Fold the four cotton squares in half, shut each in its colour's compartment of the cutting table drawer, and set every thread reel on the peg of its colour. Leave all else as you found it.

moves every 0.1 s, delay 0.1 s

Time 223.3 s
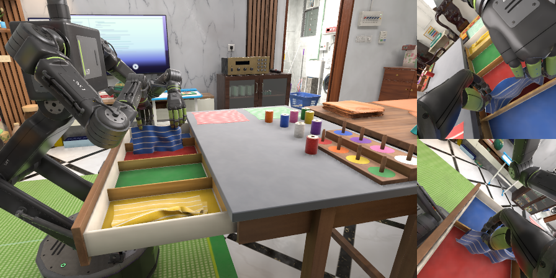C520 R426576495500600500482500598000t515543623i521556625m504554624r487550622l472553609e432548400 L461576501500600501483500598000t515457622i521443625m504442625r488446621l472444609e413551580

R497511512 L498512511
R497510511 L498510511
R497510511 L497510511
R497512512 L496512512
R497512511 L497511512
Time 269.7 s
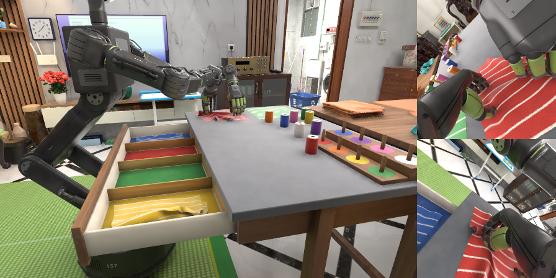C520 R497573547499600500482500598000t515542622i521557624m504557624r488553622l472555609e471527457 L533575553501600499482501598044t515482624i521422625m504423625r487426621l472424610e460533596

Lt500495500m500503500r500504500l500503500
Lt499500500m500503500r500505500l500505500
L498505502t499502501r500505500
L498505503t500503501i500502500m500501501r500501500l500502500
L498505504t500504501m500499501r500498500l500498500
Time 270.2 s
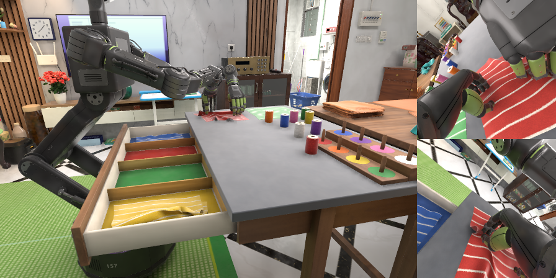C520 R497573547499600500482500598000t515542622i521557624m504557624r488553622l472555609e471527457 L533575552501600498482502598032t515473623i521425625m504428625r487431621l472428610e460533596

L498505505t500516501i500493500m500489500r500486500l500488500
L497505506t499513501i500495500m500492500r500490500
L497505506t499520501i500491500m500488500r500487500l500487499
L498505506i500495500m500492500r500495500l501495500
L498505505t500525500i500489500m500487500r500491500l500492499
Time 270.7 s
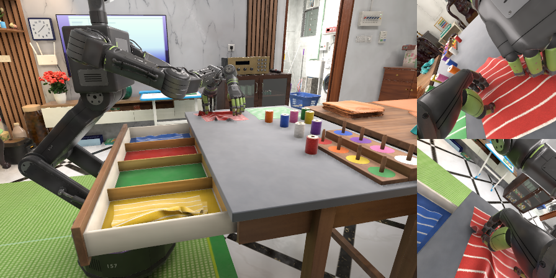C520 R497573547499600500482500598000t515542622i521557624m504557624r488553622l472555609e471527457 L532575554501600499482501598048t515480624i521417626m504417625r487417622l472415609e460533597

L498505506t500522499i500498500m500496500r500498500l500498500
L498504506t500528497i500492500m500494500r500491500l500494498
L498504506t501523496l500495498
L498504505t500510498
L498504502t500493502
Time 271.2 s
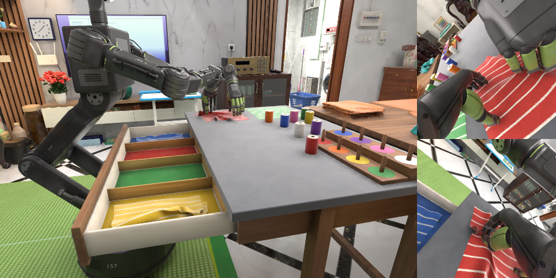C520 R497573547499600500482500598000t515542622i521557624m504557624r488553622l472555609e471527457 L532575556501600499483501598091t515512622i521407626m504405625r487407622l473406607e459534598

Lt500488503
Lt500490502m500503501
Lt500494501m500502501r500505500l500504502
Lt500490501i500503500m500503500
Lt501486502i500506501m500505501
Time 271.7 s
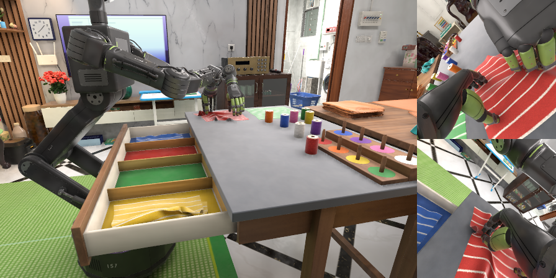C520 R497573547499600500482500598000t515542622i521557624m504557624r488553622l472555609e471527457 L532575556501600499482501598084t515504624i521406626m504403625r487408622l472407608e459534598

Lt501484501i500507500m500506500
L498502500t501485501i500506500m500507500r500501500l500501500
L498501499
L499498497t501490500i500504500m500505500r500504500l500504500
L499496495t501490500i500505500m500505500r500505500l500505501
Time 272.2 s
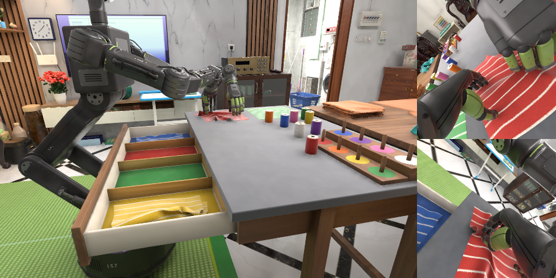C520 R497573547499600500482500598000t515542622i521557624m504557624r488553622l472555609e471527457 L532575557500600500482500598065t515492625i521414626m504410625r487412622l473410609e459533598

L499495493500500500500t500491499i500506500m500506500r500507500l500506500
L500496493t500494499i500506499m500507500r500507500l500507500
L500498492t500497500i500506500m500510501r500506500
L500499493t500498500i500505500m500512500r500511500l500505500
L500500494t500498500i500505500m500512500r500505500l500506500
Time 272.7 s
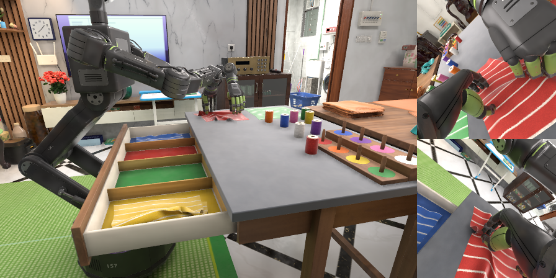C520 R497573547499600500482500598000t515542622i521557624m504557624r488553622l472555609e471527457 L532573553500600500482500598044t515481624i521423625m504421626r487421622l473420609e460533597

L500502496t500497500i500505500m500506500r500505500l500506500
L500504498t500497500i500505500m500504500r500504500l500506500
Lt500497500i500504500
Li500501500r500505500l500506500
Lt500493498i500503499m500503499r500506500l500506500
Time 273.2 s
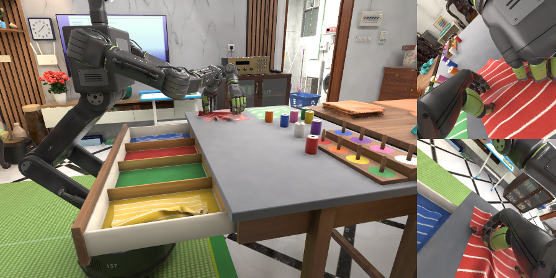C520 R497573547499600500482500598000t515542622i521557624m504557624r488553622l472555609e471527457 L532574552500600500482500598032t515478624i521430625m504431625r487430622l473428609e460533596

Lt500498500i500502500m500501500l500506500
L499501500t500494499i500504500m500502500r500504500
Lt500502501i500499501m500498501r500496500l500495500
Li500499500
Lm500498500l500495500
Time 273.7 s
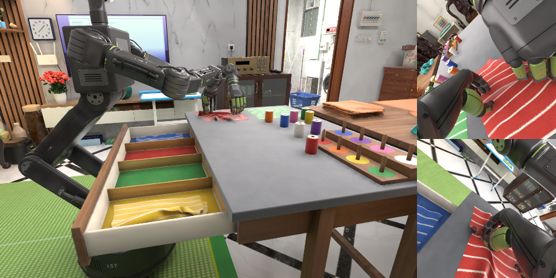C520 R497573547499600500482500598000t515542622i521557624m504557624r488553622l472555609e471527457 L532574552500600499482501598026t515473624i521432626m504432625r487434622l473431609e460533596

L499501498
L499502497499500500500
L499503496
L499504498
L499504499
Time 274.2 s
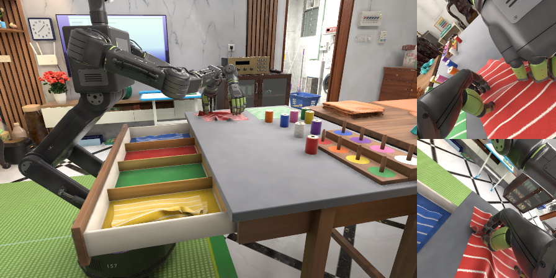C520 R497573547499600500482500598000t515542622i521557624m504557624r488553622l472555609e471527457 L533575551500600498482502598030t515475624i521431625m504430625r487430622l473428609e460533595

L499504499
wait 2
L499505500t499500500
hold
L499504500
Lt499499500i500501500m500501500r500502500l500501500
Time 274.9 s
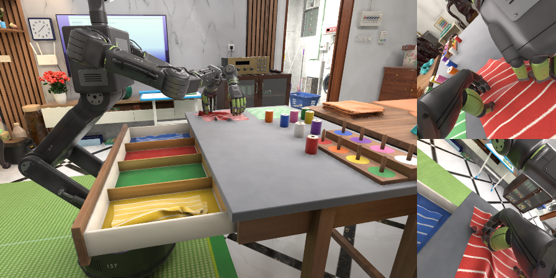C520 R497573547499600500482500598000t515542622i521557624m504557624r488553622l472555609e471527457 L533575551500600499482501598030t516476624i521431625m504430625r487431622l473428609e460533595

L499504499t500497500r500505500l500506500
L499504498t500492498i500504499m500502499r500505500
Lt500486497i500506499m500504499r500504500
L499504497
L499503496
L499503497t501493498i500503499m500502500r500502500l500502500
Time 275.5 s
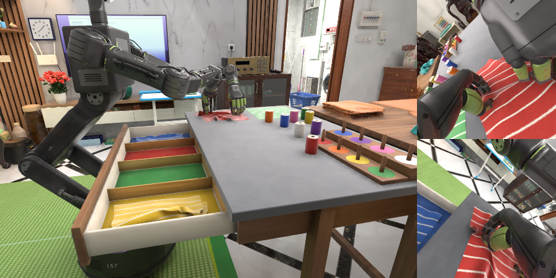C520 R497573547499600500482500598000t515542622i521557624m504557624r488553622l472555609e471527457 L533575550500600499482501598013t516465622i521438624m504434624r487436622l473434609e460533595

L499503497t500495499i500502500m500502500r500503500l500503500
Li500502500m500502500
L499503498l500502500
L499504497t500495499i500502500m500502500r500502500l500502500
L499504497
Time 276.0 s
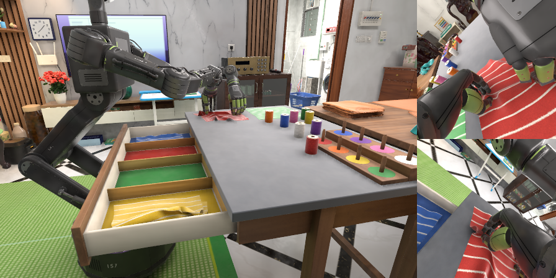C520 R497573547499600500482500598000t515542622i521557624m504556624r488553622l472555609e471527457 L533575549500600498482502598009t516463622i520441624m504437624r487439622l473438609e461533594

Ri500495499 L499504497t500495499i500502500m500502500r500502500
Lt500496499r500502500l500502500
L499504498t499496499i500501500m500501500
Rt501506498i500495498 Lm500502500
L498504498r500501500l500501500
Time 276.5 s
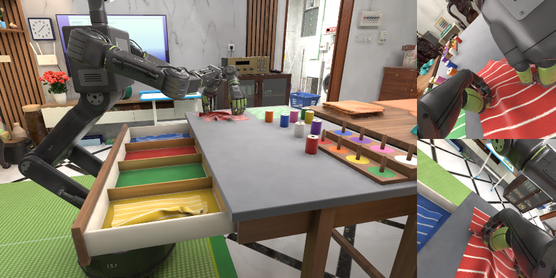C520 R497573547499600500482500598000t516542622i521556625m504556624r488553622l472555609e471527457 L533575549500600498482502598003t517460622i520444623m504439624r487442622l473440609e461533593

hold
Lt500496499r500501500l500501500
hold
Ri499494498
Li500501500
hold
Lt500495499m500502500
R499499499 L499502499r500501500
R499498499 L499500499l500501500
R498496498 L499496499501500500500i500502500
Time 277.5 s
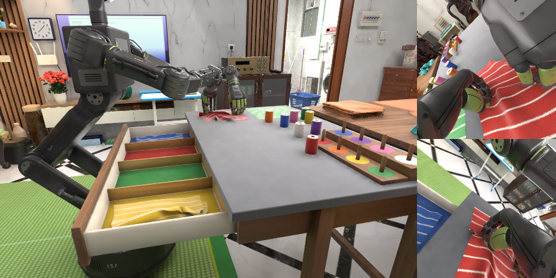C520 R497572547499600500482500598000t516543622i521557625m504556624r488553622l472555609e471527457 L533575548500600498482502598002t517459622i520444624m504440624r487443622l473441609e461533593

R497494498 L498492500t499495498m500503500r500501500
R497491498 L498487500501500500500r500501500l500501500
R497489498 L499484500i500503499l500501500
R497487498500499500500 L499483500t500495499i500504499m500502500r500501500l500502500
R498486497m500499500 L498484501r500501500
